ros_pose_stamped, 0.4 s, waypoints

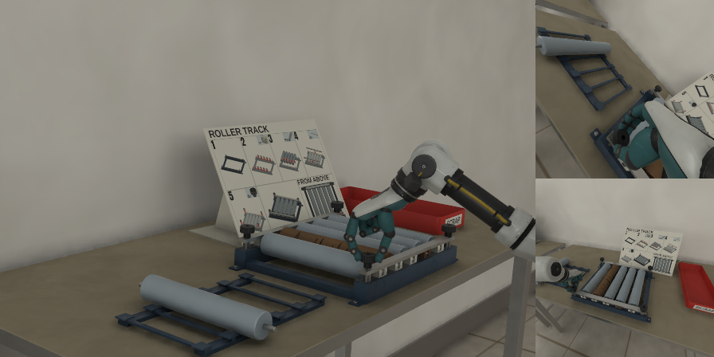R 502 -260 94, 0 0 -100, 100 9 0, 22, tips 16 27 124, 23 65 125, 5 64 125, -10 43 56, -22 41 51. Base. Camera 100 1214 532, 38 -90 -19, -92 -40 5
pose: {position: {x: 0.5018, y: -0.2600, z: 0.0937}, orientation: {x: 0.676, y: 0.737, z: -0.002, w: 0.001}}
gripper: {position: 0.0221}
thumb: {thumb_x: 0.0157, thumb_y: 0.0273, thumb_z: 0.1241}
index: {index_x: 0.0234, index_y: 0.0649, index_z: 0.1251}
middle: {middle_x: 0.0049, middle_y: 0.0640, middle_z: 0.1254}
ring: {ring_x: -0.0101, ring_y: 0.0432, ring_z: 0.0557}
little: {little_x: -0.0220, little_y: 0.0415, little_z: 0.0505}
base: {forward: 0.0000, left: 0.0000, turn_left: 0.000}

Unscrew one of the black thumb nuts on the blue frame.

pose: {position: {x: 0.5016, y: -0.2603, z: 0.0957}, orientation: {x: 0.545, y: 0.838, z: -0.002, w: -0.001}}
gripper: {position: 0.0072}
thumb: {thumb_x: 0.0188, thumb_y: 0.0659, thumb_z: 0.1062}
index: {index_x: 0.0207, index_y: 0.0450, index_z: 0.1172}
middle: {middle_x: 0.0050, middle_y: 0.0435, middle_z: 0.1154}
ring: {ring_x: -0.0102, ring_y: 0.0434, ring_z: 0.0556}
little: {little_x: -0.0217, little_y: 0.0414, little_z: 0.0504}
base: {forward: 0.0000, left: 0.0002, turn_left: 0.000}
